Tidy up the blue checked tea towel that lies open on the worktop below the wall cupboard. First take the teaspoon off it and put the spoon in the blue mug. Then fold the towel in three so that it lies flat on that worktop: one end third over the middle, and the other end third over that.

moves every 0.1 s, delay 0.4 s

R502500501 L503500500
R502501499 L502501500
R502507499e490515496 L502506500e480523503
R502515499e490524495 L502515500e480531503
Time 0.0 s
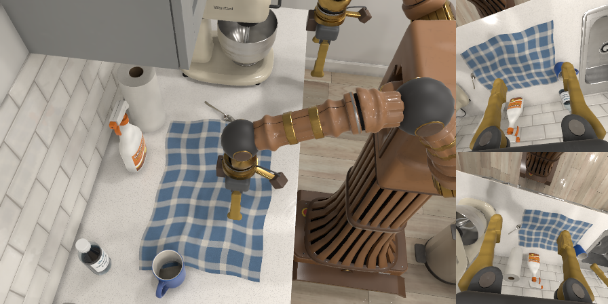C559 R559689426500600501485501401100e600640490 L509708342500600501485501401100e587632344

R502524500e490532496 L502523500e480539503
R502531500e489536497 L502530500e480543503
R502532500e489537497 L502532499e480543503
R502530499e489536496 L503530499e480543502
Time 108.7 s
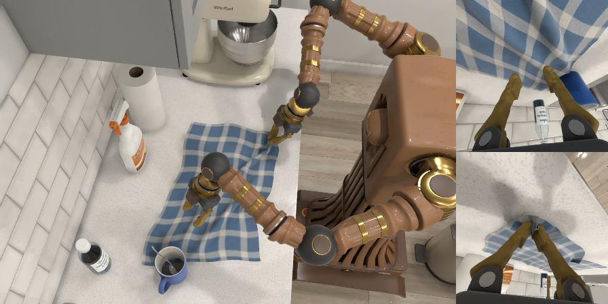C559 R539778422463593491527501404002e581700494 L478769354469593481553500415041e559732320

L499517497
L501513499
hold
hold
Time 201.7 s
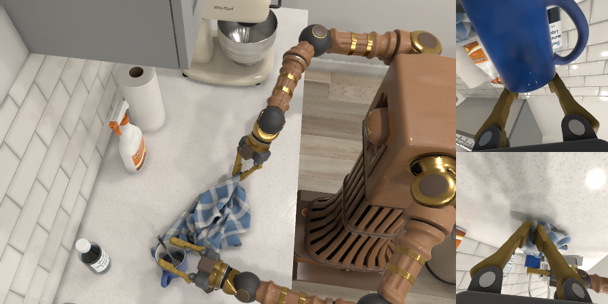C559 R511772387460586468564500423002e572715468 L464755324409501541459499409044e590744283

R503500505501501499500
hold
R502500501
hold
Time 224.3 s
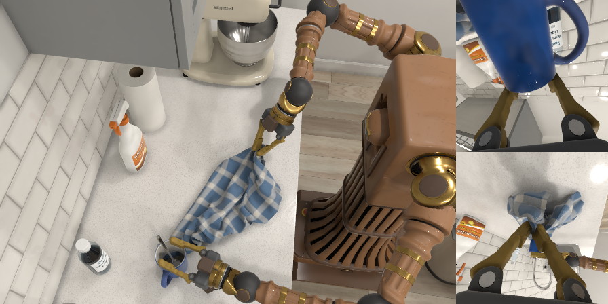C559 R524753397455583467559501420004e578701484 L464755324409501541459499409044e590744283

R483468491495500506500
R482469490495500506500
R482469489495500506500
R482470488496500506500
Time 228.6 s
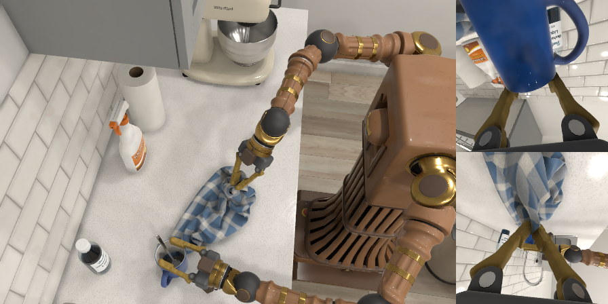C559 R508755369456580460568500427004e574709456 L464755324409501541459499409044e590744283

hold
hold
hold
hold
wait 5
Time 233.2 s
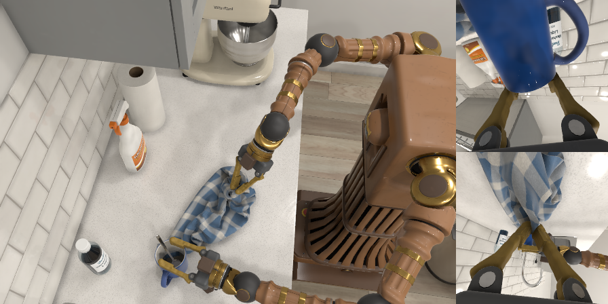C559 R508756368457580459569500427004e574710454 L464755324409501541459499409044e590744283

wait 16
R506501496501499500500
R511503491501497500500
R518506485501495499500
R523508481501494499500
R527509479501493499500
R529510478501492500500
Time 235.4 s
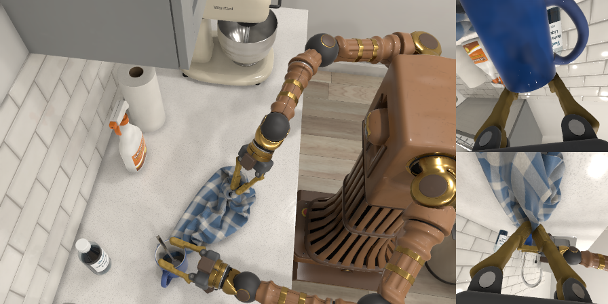C559 R509756367457581459569500428004e575710453 L464755324409501541459499409045e590744283

R530511479500493500500
R530511480500493500500
R530511481500494499500
R530511482500494499500
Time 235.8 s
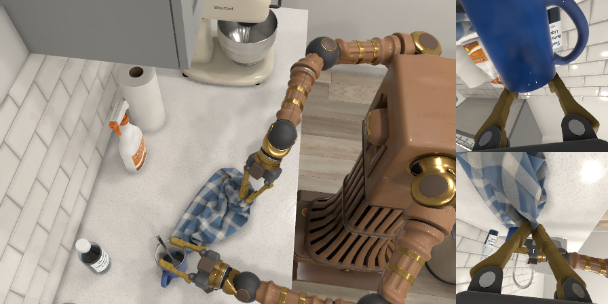C559 R516759361461581458574501433004e575710451 L464755324409501541459499409044e590744283

R526510485500495500500e499515493
R521508490500496500500e498514496
R514504494e498513497
hold
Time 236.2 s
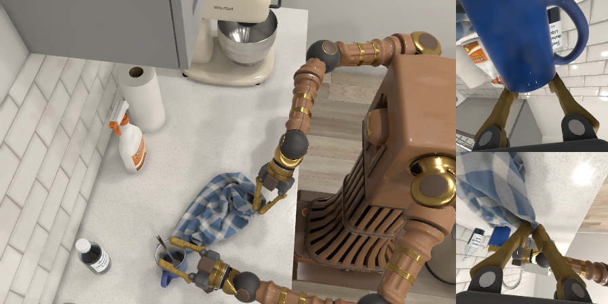C559 R525762354464582455579501439004e575711449 L464755324409501541459499409045e590744283

hold
hold
hold
hold
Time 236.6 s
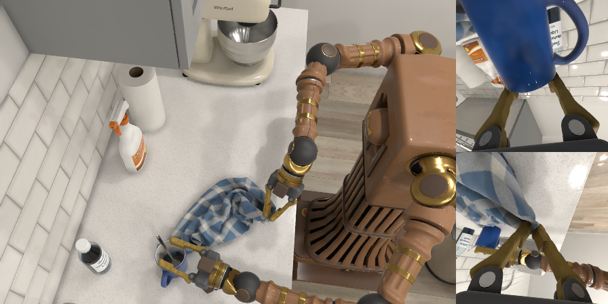C559 R531765351466582453581501442004e575713447 L464755324409501541459499409044e590744283

hold
hold
hold
hold
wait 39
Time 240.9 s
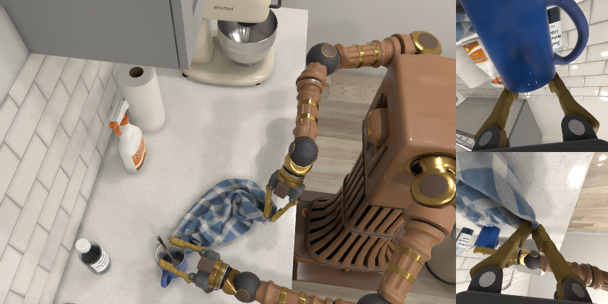C559 R531765351466582453582501442004e575713447 L464755324409501541459499409045e590744283

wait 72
L503505501500499498500
R502500501500501500500 L503501501500498498504
R502499502 L503496500500498498504
R502498503 L503489499500497498503
R502498504500501500500 L504484499
R503497505 L504481499501497499497
R503497506501501500500 L504481498500496498500
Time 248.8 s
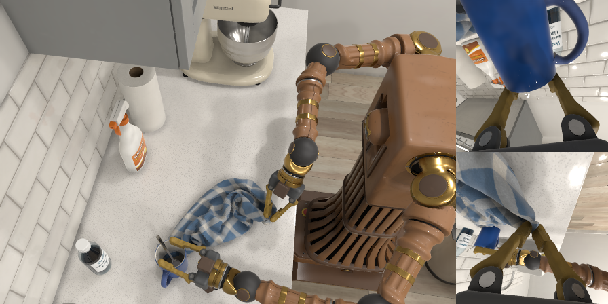C559 R531765351466582453581500442004e575713447 L464755324408502540460499408045e590744283

R503497506501502500500 L503481497500494497500
R503498506 L503484497499492496500
R503498507500502500500 L502487497499490494497
R502498508500502500500 L502492497498488493500
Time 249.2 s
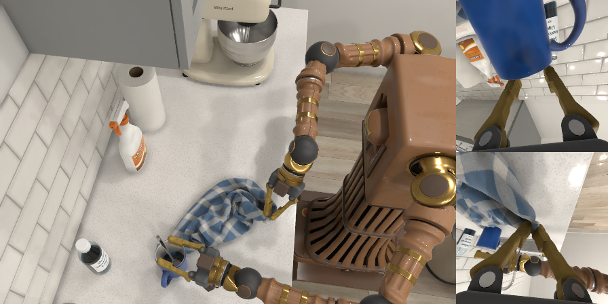C559 R531764352466582454581500441004e575712448 L463750323407503538462500407043e591742282

R503497509500502499500 L502495497498487492500
R503496509501502499500 L503498497498486491500
R503496509501502499500 L503500496498486490494
R503496510501502500500 L504501497499486489500
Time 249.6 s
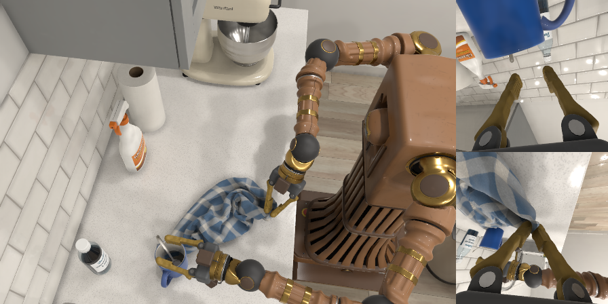C559 R532764354465582455579501439004e575711450 L463744322405509529471500404040e591741282

R503497510501503500500 L506500499500487488496
R502497511 L508499500500487488500
R503497510501503500500 L509498501500487488497
R502497510 L510497502500487488500
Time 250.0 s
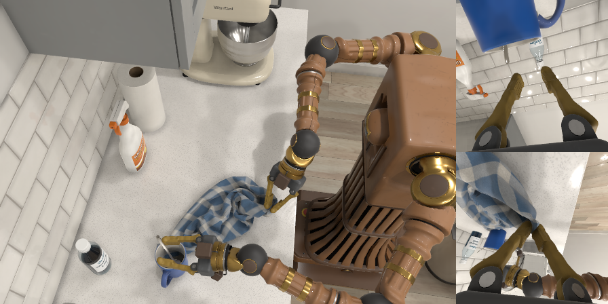C559 R532763357465583456578500437004e575710452 L463743321403519514486500401034e590741283

R502497510500503499500 L511497504500487487497
R501498510 L513497505500488487500
R502498509500502499500 L513498506500490487500
R501498509501502500500 L514499508497493486500
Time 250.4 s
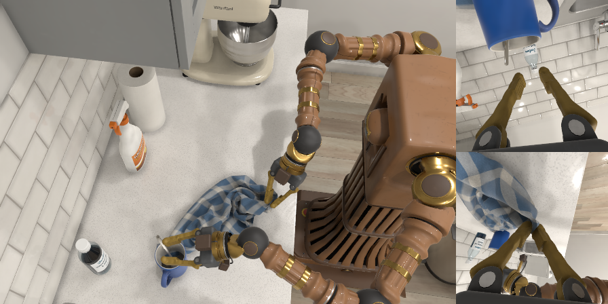C559 R532762360463583458576501435004e575708455 L465744321405532499501501400027e586739285

R501498510501502500500 L514501510495497485496
R501499510501502500500 L515503511494499484500
R500499509501502499500 L515504512493500484500
R501499509501502499500 L514505512493501484500
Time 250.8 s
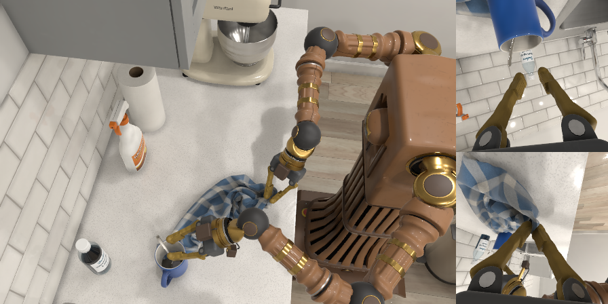C559 R532762364463583459574500433004e574707457 L468743322412546488514499401024e582737288

R501498509501502499500 L514507513493501484496
R501498510501502499500 L514508513493501484500
R500499510501502499500 L514509514493501484500
R500499509501502499500 L514509512493501484500
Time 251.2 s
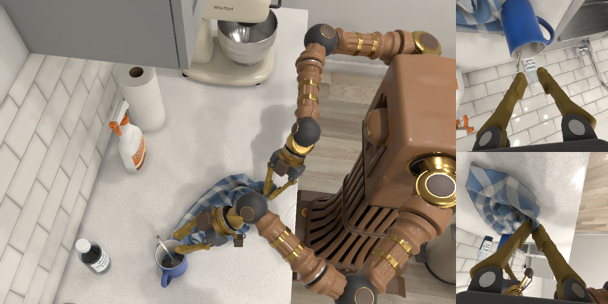C559 R531762367463584461573500432004e574706459 L473744326422560482514490402020e577734292

R500499509501502499500 L514509512493501484500
R500499509501502500500 L513508512493504485500
R500500510501502500500 L511509511493507487497e483500524
R499500510501502499500 L510509511493510489500e486502520
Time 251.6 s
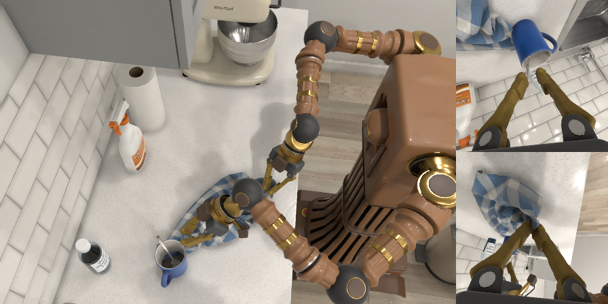C559 R531761370463585462571500430004e574706462 L477747330433571478510479403016e573731296

R499500510501502499500 L509510509493512491500e488503517
R499499509501502499500 L508509508492513491500e490501515
R499498509501502499500 L508509506492513492500e490503515
R499499509501502499500 L507509505492513492500e491502514
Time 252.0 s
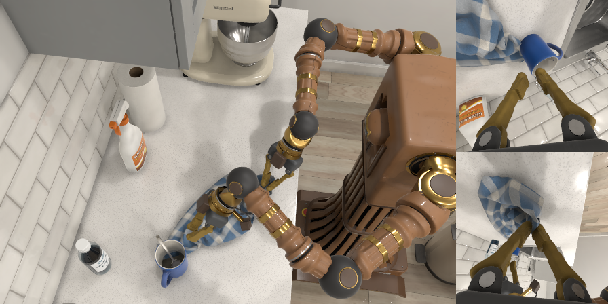C559 R530761373462585464570501428004e575705464 L480750334444579475501470405013e569729301

R498500509501502499500 L507510503493513492500
R499501510500502500500 L506510502493513491503
R498501510500503500500 L506509502493513491503
R498501510 L505509502493513491503
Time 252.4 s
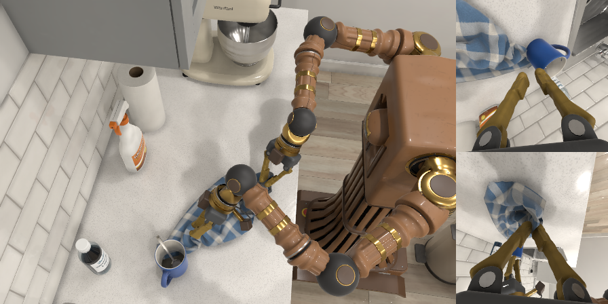C559 R529761376463586466568500427004e575705465 L482753337449582475484462409013e568730302

R498501509501502499500 L505510501493513491495
R499501508501502499500 L504510500493513492500
R499501508501502499500 L504509500493513492500
R499501508501502499500 L503508500493512493500
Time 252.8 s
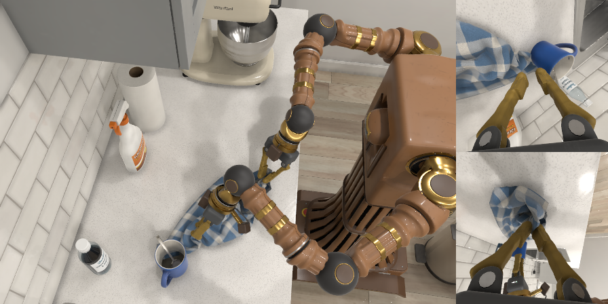C559 R528762379462586467566500425004e575705468 L483757338453585475467457416016e568729303

R499500508 L503507500494511493500e489504517
R499500508501501500500 L503507499494510494500
R499500507501501500500 L503506499495510494500
R499500506501502500500 L502504499495509495500
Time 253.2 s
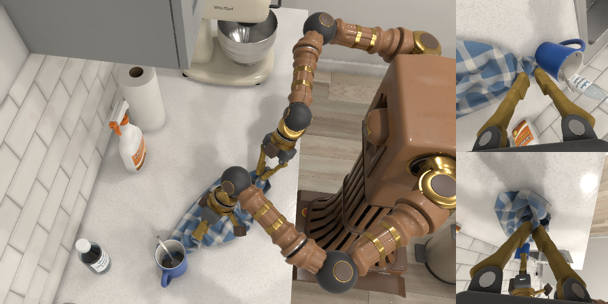C559 R527762382462587469565500424004e575705469 L484760338458587475451455426011e567729304

R500500505 L502504499496508495500
R500500505 L502504499496506496500
R501500504500501499500 L502503499497505497500
R501499503 L503502499498504497500
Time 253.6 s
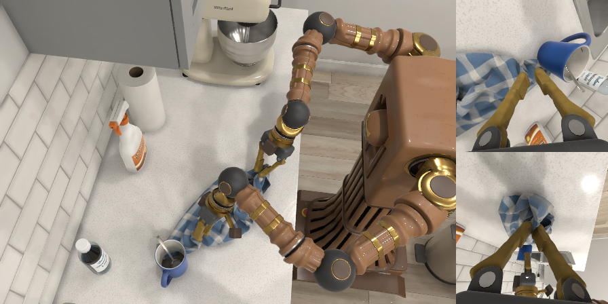C559 R526762385462588470564501423004e575705471 L484763337461588474439454435011e567729305

R501499502 L503502499498504498500
hold
hold
hold
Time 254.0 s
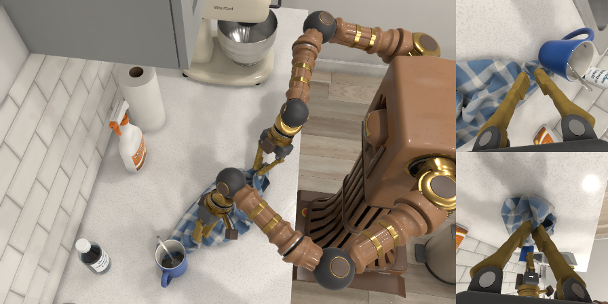C559 R525763386462588471562501422004e575705472 L484764337463589472433454442011e566729305

hold
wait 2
R503499500
hold
hold
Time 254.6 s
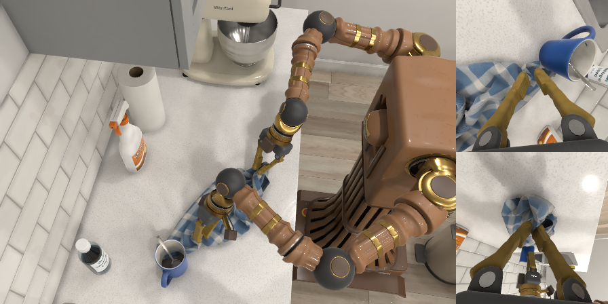C559 R525763387463588471562500422004e575706472 L484765337464589472430454445011e566729305

hold
L500500501500499500503
L499501501500498500500
L497503501500496500500
L495504501500494500494
L493505501500493500500
L492506500500493500500
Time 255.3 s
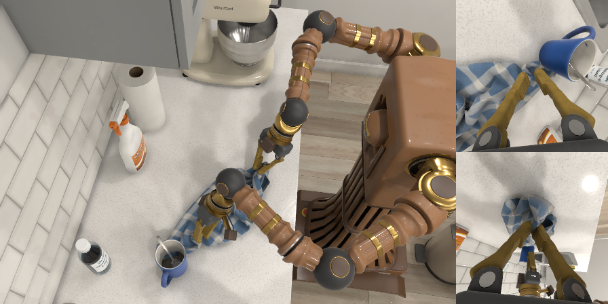C559 R525763387463588471562500422004e575705472 L484765337464589472430454445011e566729306

L493508500500493500500
L494509499500493500500
L495511498501493500500
L496512497501494500500
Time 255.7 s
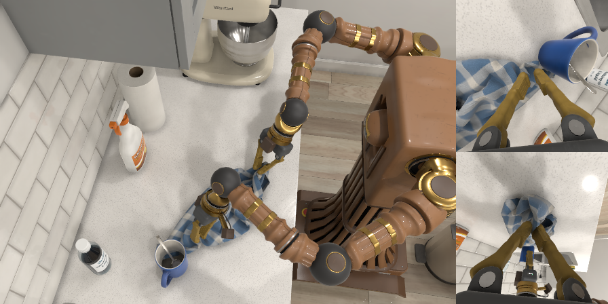C559 R525763387463588471562500422004e575705472 L482766337466589470434455441006e564729309

L496513496
L497514495500498501504
L497515495500499501504
L498515494500500500504
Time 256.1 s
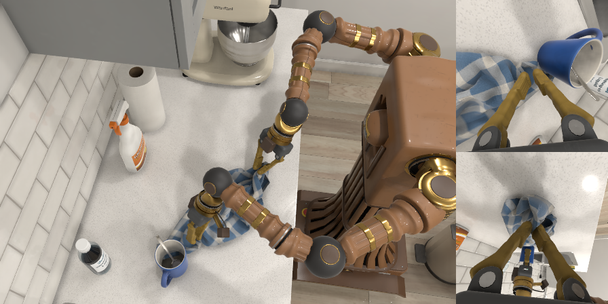C559 R525763387463588471562500422004e575705472 L479770337469589467438455435006e562729313

L499513495500500500497e493511518
L500510496
hold
hold
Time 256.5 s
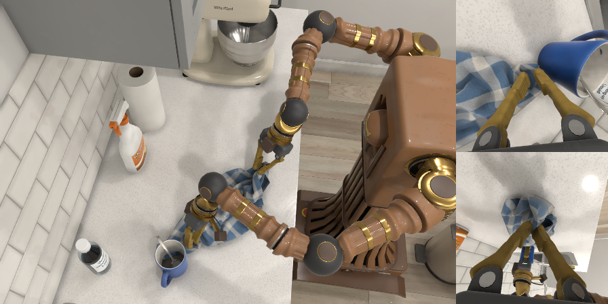C559 R525763387463588471562500422004e575705472 L477774336470589466441455433010e562731314

hold
hold
hold
hold
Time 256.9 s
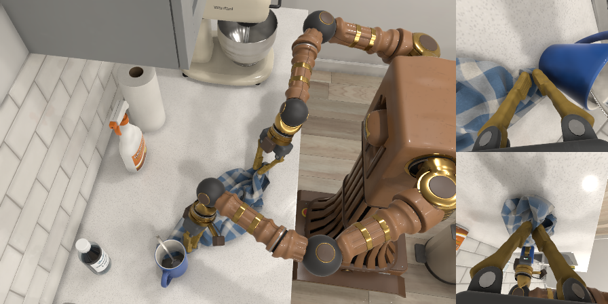C559 R525763387463588471562500422004e575706472 L476778334470589466441455433005e562733314

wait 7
L503501500
L503502500
L502503500
L502504500
L502505500
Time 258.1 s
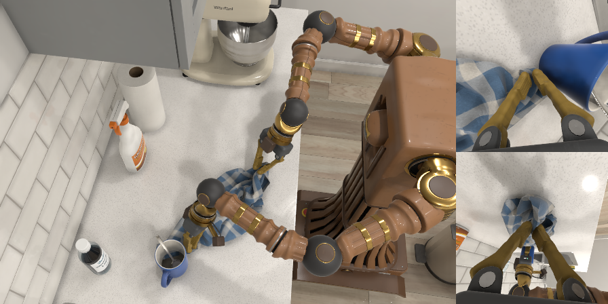C559 R525763387463588471562500422003e575706472 L476778334470589466441455433005e562733314

L502506500
L502507499
L502508499
hold
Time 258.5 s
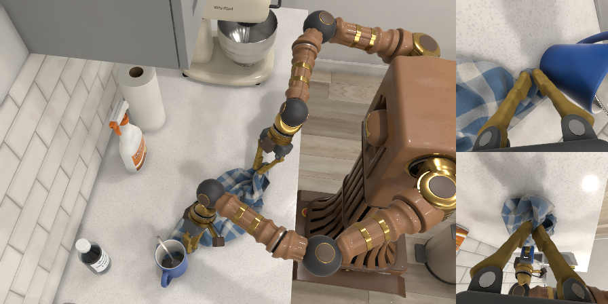C559 R525763387463588471562500422003e575706472 L476779334470589466441455433004e562734314

hold
L501510498500500500506
L501512498500500500513
L501514498
L502519499501500499513
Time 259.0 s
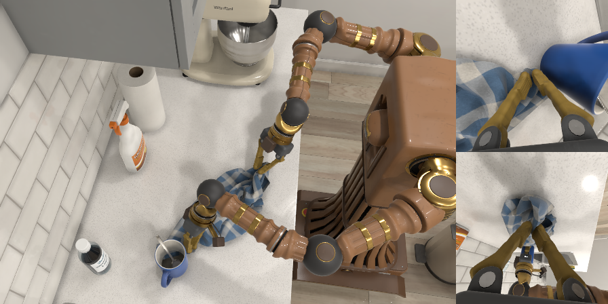C559 R526762387463588471562500422004e575706472 L476780334470589466441455433003e562734314

L501519498
L501521497501500498518
L500521496
L499522495500500498514
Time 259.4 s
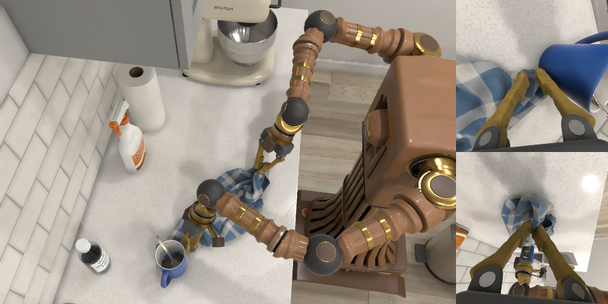C559 R526762387463588471562500422004e575706472 L475779333469589466442454433015e561733314

L499522495
hold
L499522495
L498522495
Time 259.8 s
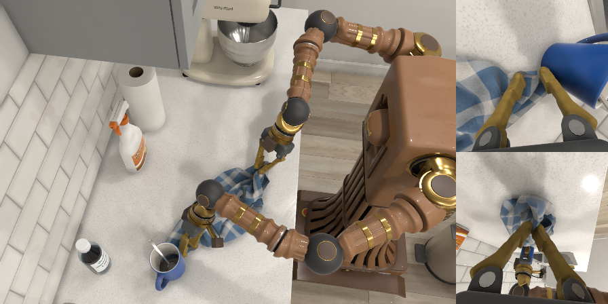C559 R526762387462588471562500422004e575706472 L475778333469589466442454433030e561733315

hold
L499522495
hold
hold
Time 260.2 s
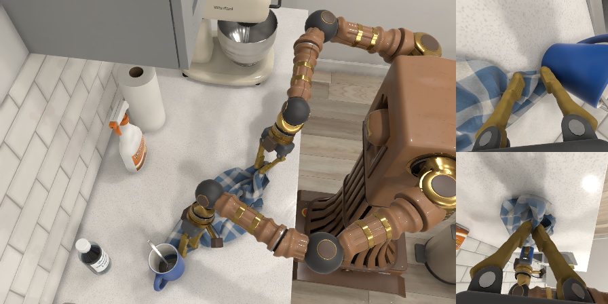C559 R526762387462588471562500422004e575706472 L474778333469589466442454433031e561733315

hold
hold
hold
hold
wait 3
